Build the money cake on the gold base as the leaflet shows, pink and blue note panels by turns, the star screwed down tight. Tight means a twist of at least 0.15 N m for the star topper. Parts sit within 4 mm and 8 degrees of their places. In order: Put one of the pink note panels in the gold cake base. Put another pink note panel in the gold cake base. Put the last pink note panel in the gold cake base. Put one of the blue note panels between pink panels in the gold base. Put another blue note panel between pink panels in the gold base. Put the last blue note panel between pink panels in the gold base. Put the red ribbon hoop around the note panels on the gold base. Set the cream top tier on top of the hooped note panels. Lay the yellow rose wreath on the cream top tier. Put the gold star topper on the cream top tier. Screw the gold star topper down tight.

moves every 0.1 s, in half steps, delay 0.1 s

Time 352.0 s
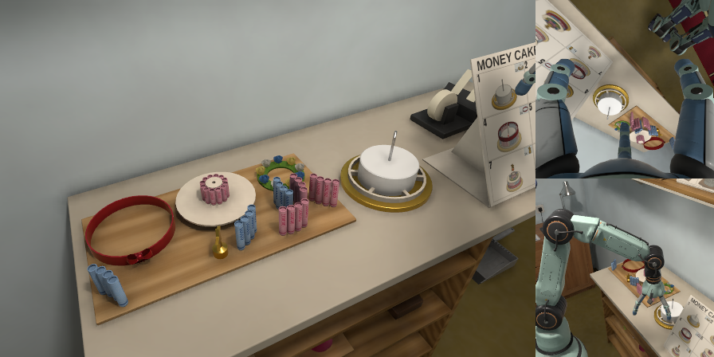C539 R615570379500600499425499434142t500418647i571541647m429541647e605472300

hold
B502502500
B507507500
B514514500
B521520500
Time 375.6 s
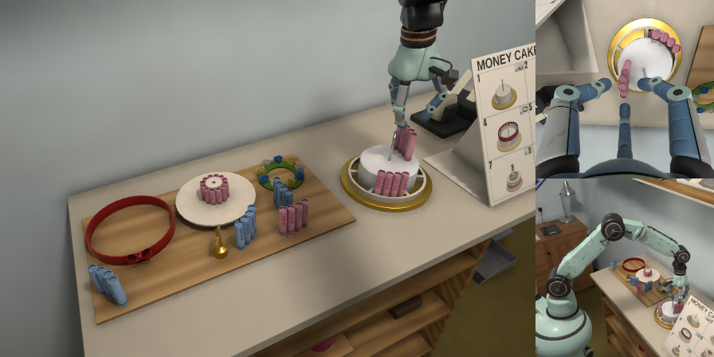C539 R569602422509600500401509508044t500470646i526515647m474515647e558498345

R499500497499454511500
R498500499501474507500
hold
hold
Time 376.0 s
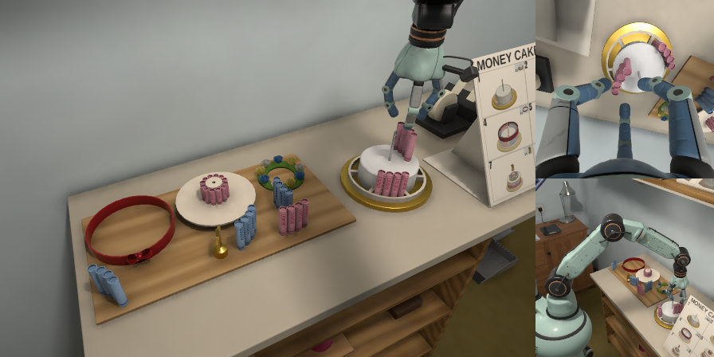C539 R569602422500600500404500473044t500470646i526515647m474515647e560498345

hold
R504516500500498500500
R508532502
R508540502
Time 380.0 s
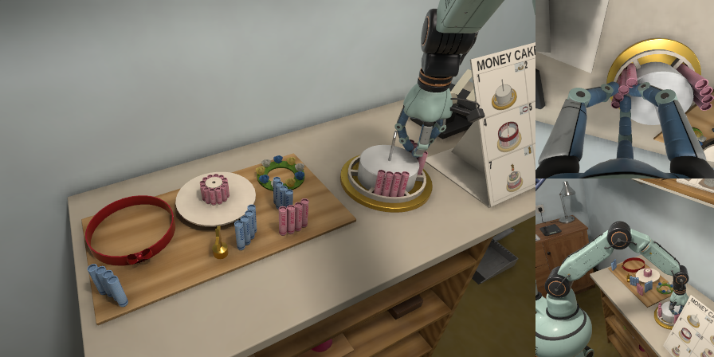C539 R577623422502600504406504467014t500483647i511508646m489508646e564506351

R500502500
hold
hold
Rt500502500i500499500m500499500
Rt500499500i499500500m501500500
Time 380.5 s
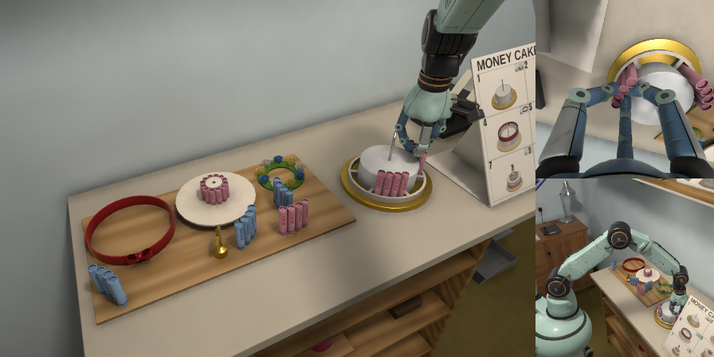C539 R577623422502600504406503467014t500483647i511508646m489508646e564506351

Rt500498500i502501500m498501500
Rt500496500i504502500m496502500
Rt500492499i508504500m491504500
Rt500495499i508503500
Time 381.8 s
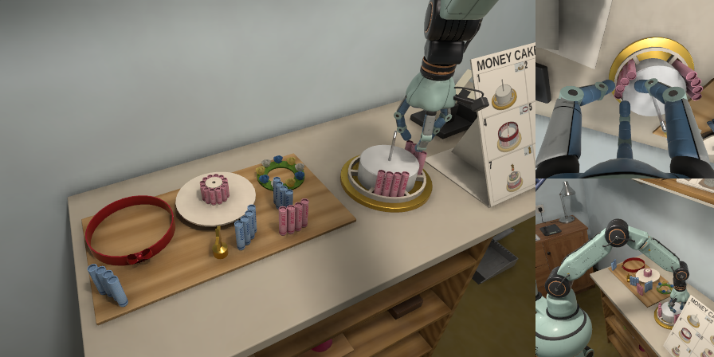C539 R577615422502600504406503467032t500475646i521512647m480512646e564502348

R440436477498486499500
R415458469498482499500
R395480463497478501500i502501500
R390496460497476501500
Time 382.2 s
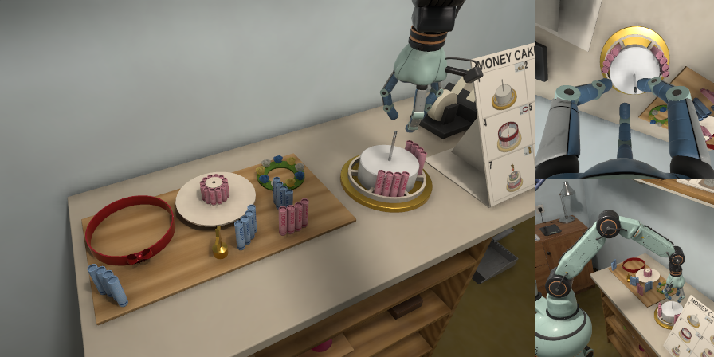C539 R565601417502600504409504459042t500471646i525515647m475515646e557493340

R389500458497474501500m499500500
R391500454497472501500
R393500450496470500500
R395500447497474501500
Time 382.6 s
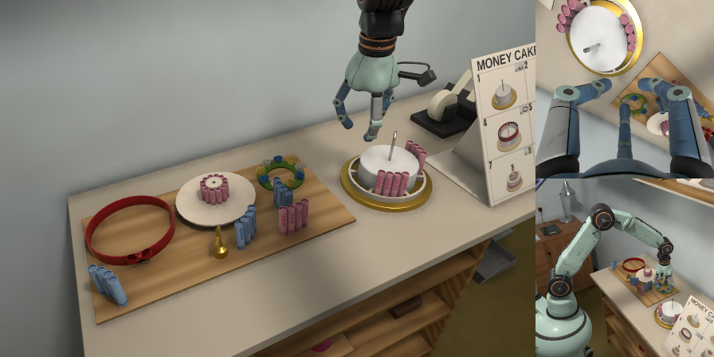C539 R541600408502600503419503442044t500470646i526515647m474515646e548489333

R396502443496480503500
R407502433496484503500
R421506418497482501500
R439520418499480502500
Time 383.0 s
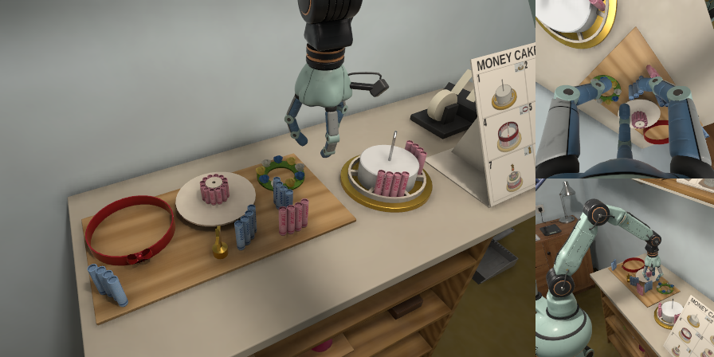C539 R519601395501600501430502429044t500470646i526515647m474515646e540486327

R462546435498480504500
R478560459496480503500
R490560481497484501500
R497542494500490500500
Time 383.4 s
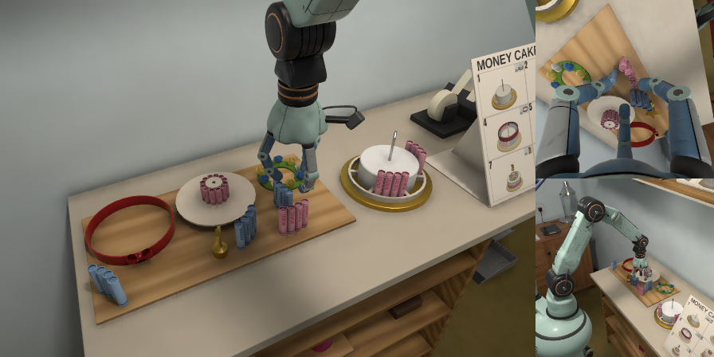C539 R509609381500600501441501419044t500470646i526515647m474515646e535486323

R499520497
hold
R502500501
hold
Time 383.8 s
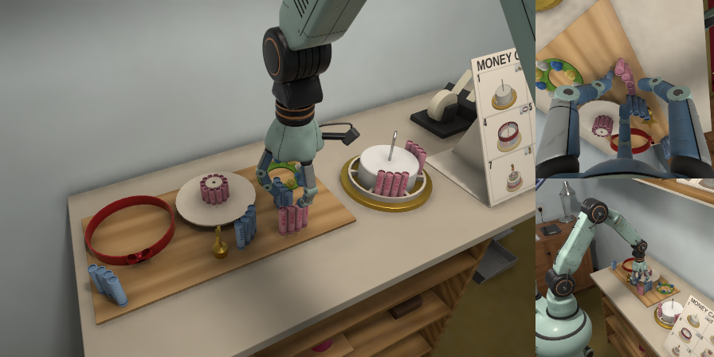C539 R508615380500600501445501416044t500470646i526515647m474515646e533488326

hold
R500516500
R500534500
R502540501
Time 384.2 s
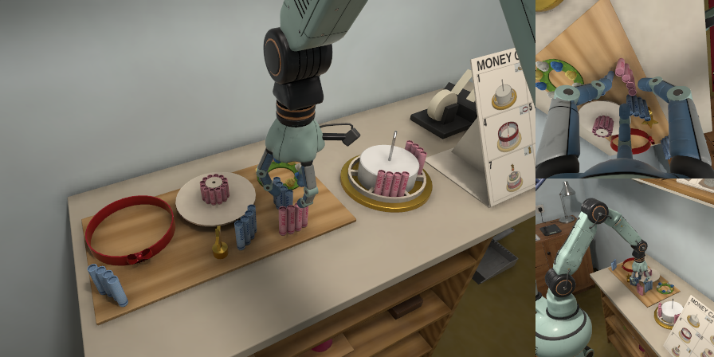C539 R508616380500600501445501416044t500470646i526515647m474515646e533488327

R502536501499502502500t500505500i495497500m505497500
R500522500t500511500i489494500m510494500
R500508500500500500500t500511500i489494500m510494500
Rt500511500i489493500m511494500
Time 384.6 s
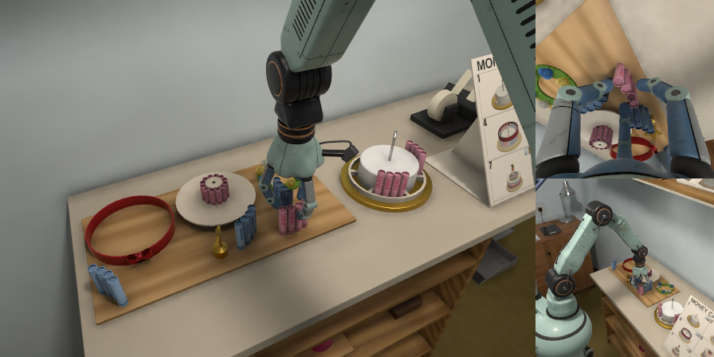C539 R509623380500600500444500417035t500475646i522513647m478513647e532492331

Rt500502500i498498499m502499499
Ri498498498m502500499
R502496501t500498499
R508478502t500502499i495497498m503499499
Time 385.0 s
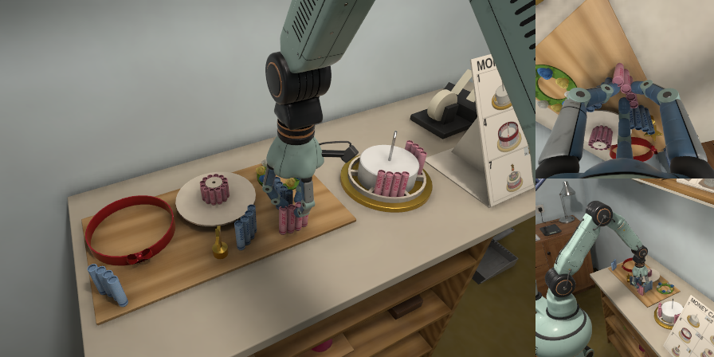C539 R509623380500600500445500417019t500483646i516509647m485508646e531492330

R517460502500506500500
R531460505500532500500
R545470508500560500500m502500500
R557480516500574500500
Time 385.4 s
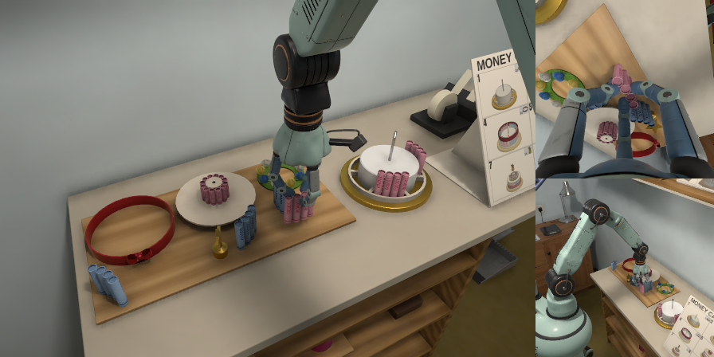C539 R512617381500600500436500423016t500484645i515508647m486506645e535488327

R565484527498580499500
R564486545498580499500
R561484559500580500500
R546488554500576500500
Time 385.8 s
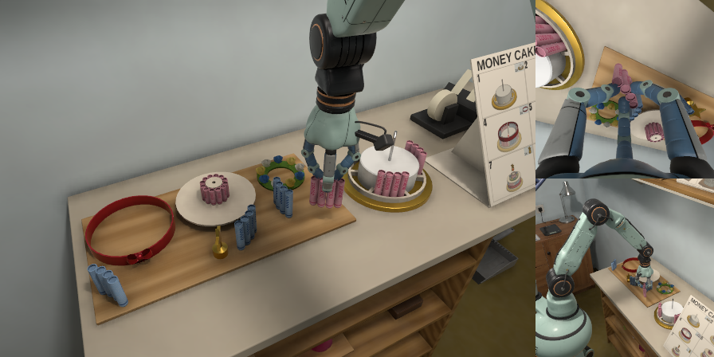C539 R526613387500600500404500472016t500484645i515508647m487506646e541487328

R533490544500578500500
R525490543500580500500
R527490543500580500500
R529490549501582498500
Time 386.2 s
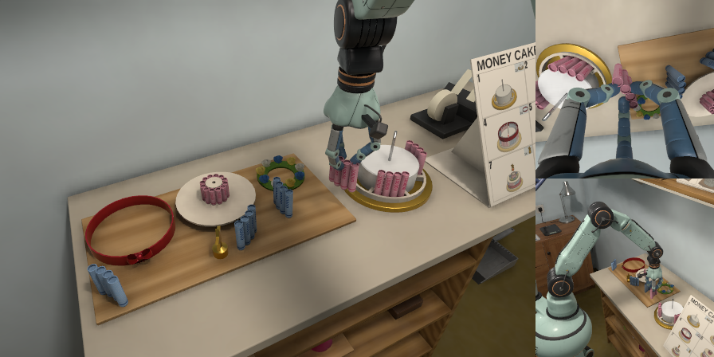C539 R534610398500600499405500530016t500484645i515508647m487506646e545489333

R529490552501582498500
R529490556502582501500
R531488557502580501500
R528488558500580500500
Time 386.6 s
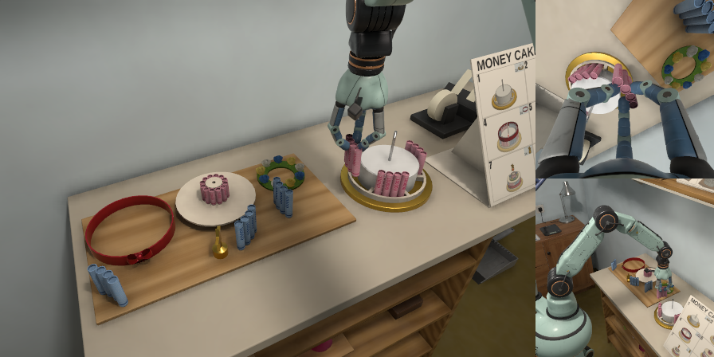C539 R541608409500600500440500580016t500484645i515508647m487506646e548493338

R526492554500578500500
R521496545502576501500
R521500538502570501500
R516508533500542500500
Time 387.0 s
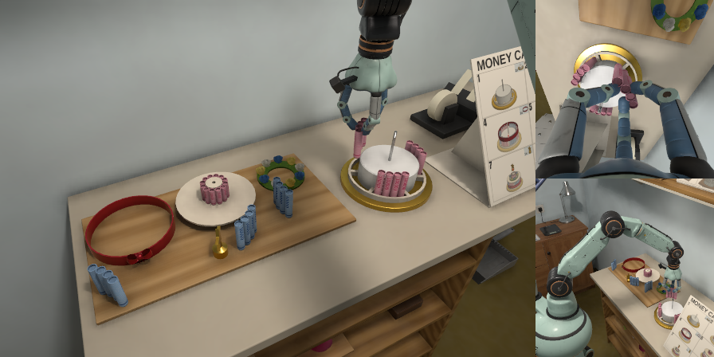C539 R546606420500600500496500600016t500484645i515508647m487506646e550499345

R514516530500516500500
R509512518
R503504506
hold
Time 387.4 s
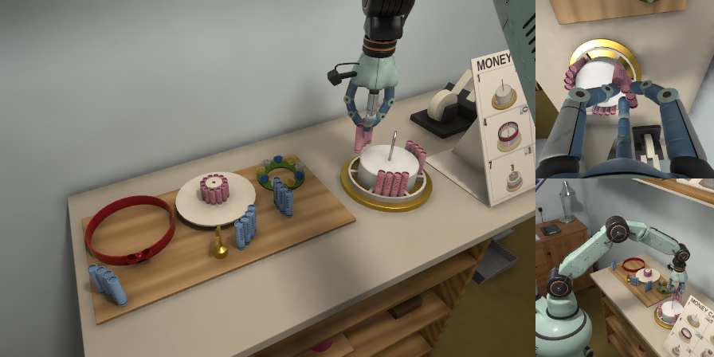C539 R549608426500600499516501599016t500484645i515508647m487506646e552504349

R500500500
R499502502
R499510506498496504500
R500520509496490507500
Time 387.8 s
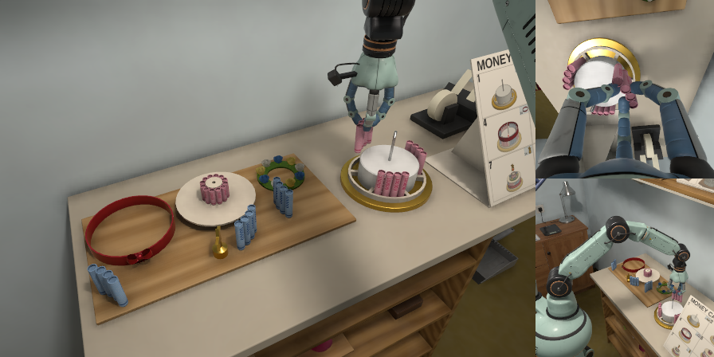C539 R549609427500600500515500599016t500484645i515508647m487506646e552504349

R503538511487490507500
R505550507481492506500
R504544505487494502500
R501526503497500501500
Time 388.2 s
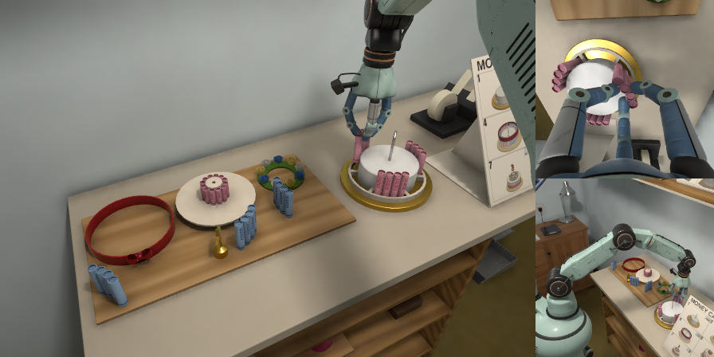C539 R550617428495599490508511599016t500484645i515508647m487506646e554514356

R502512501503510499500
R505506503506518497500
R504506500509512496500
R498510495509502496500
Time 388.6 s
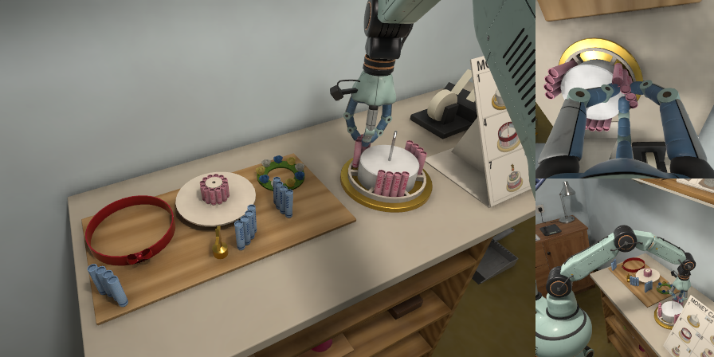C539 R551620429496600492516508598016t500484645i515508647m487506646e554516357

R495512488514494496500
R494512486515492497500
R496506491510494498500
R499502497504498500500
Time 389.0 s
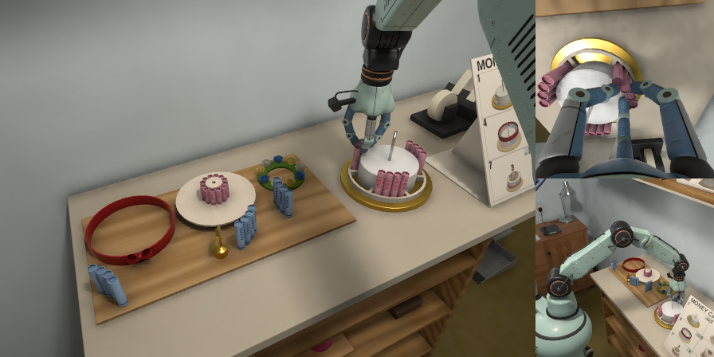C539 R550623427499600502513499599016t500484645i515508647m487506646e552511354

R500500500
hold
hold
Rt500499501i498499499m499502500
Rt500495501i502502500m495504501
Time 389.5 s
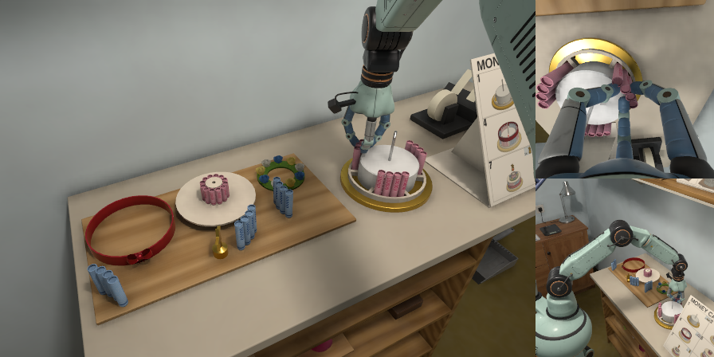C539 R550622427498600503512497599016t500484645i515508647m487506646e552509353

Rt500492501i505504500m493506501
Rt500492501i506504500m493506501
hold
Ri502501500m498501500
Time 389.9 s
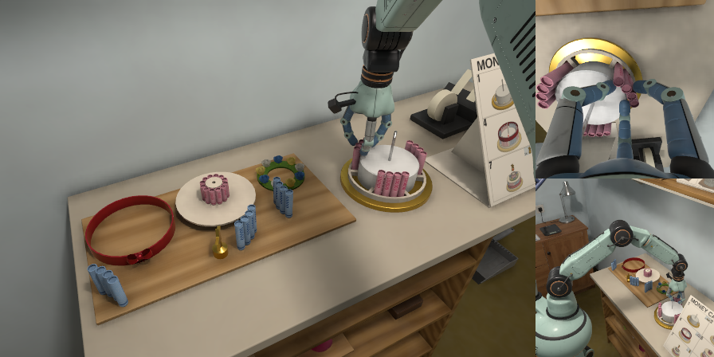C539 R550623427498600503512497599031t500476647i520512647m480512647e552510353

hold
hold
Rt500501500
R500496500
R496476498
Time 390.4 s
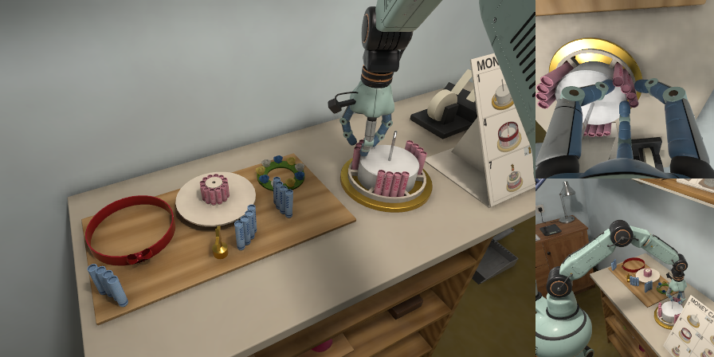C539 R550622427498600503512498599033t500476647i521513647m479512647e552510353

R492454494500498500500t500494500i505502500m495503500
R481430485499482497500
R467418473499464497500i504502500
R446428460498456499500
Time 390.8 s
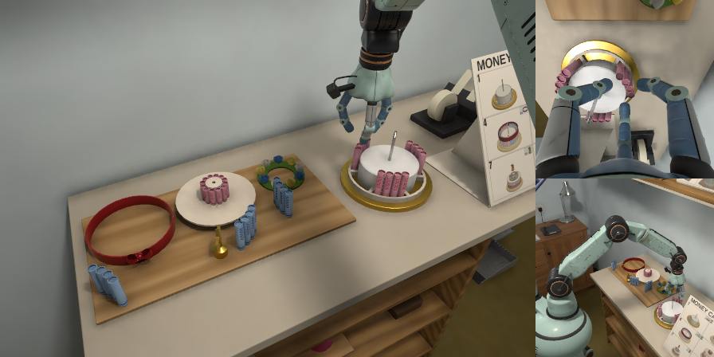C539 R547611425499600503503497600042t500471647i525514647m475514647e551504349

R429448449498452499500
R422480443499450497500
R419508439499448497500
R415526437496438498500
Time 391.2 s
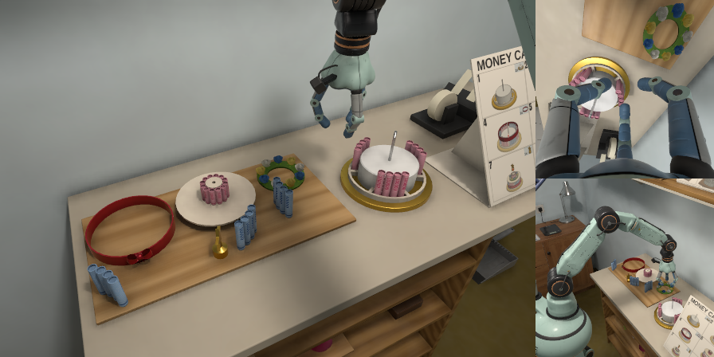C539 R531602413500600502467498594044t500470647i526515647m474515647e545494339

R415534437496430498500
R416540440498432499500
R420542442498440499500
R436536450497454501500
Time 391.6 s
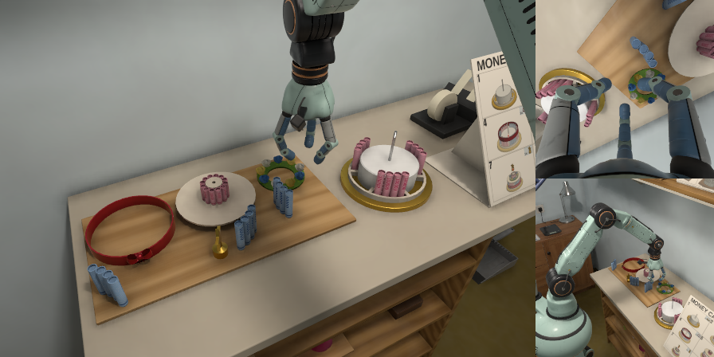C539 R513610400500600501426500567044t500470647i526515647m474515647e537493335

R452528463497466501500
R475516483499482502500
hold
R500500500
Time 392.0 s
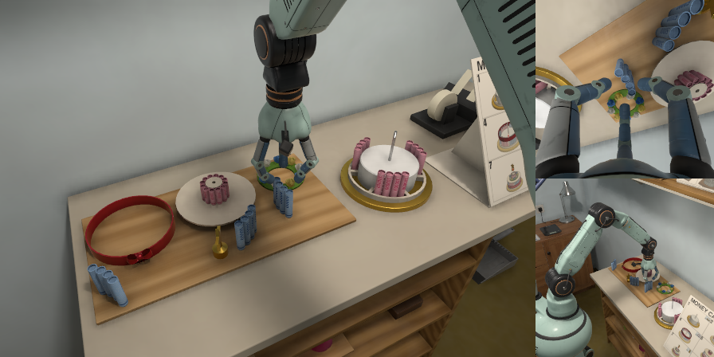C539 R504615394500600500413500550044t500470647i526515647m474515647e531494333

hold
R500502500
R500516500
R500530500
R501536498
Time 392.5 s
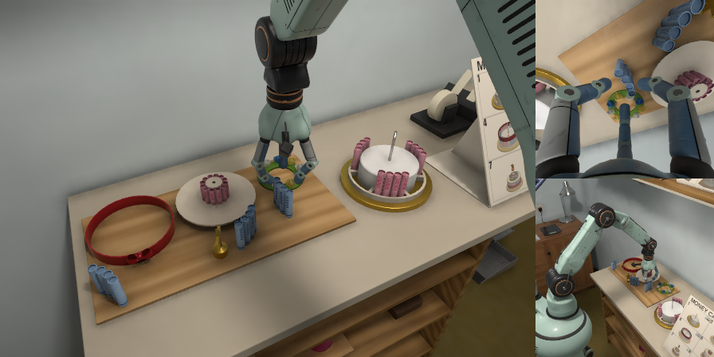C539 R504616393500600500413500550044t500470647i526515647m474515647e531495334

R501534498t500507500i494497500m505497500
R500522500t500513500i489494500m510494500
Rt500513500i489494500m510494500
R500500500t500513500i489493500m511494500
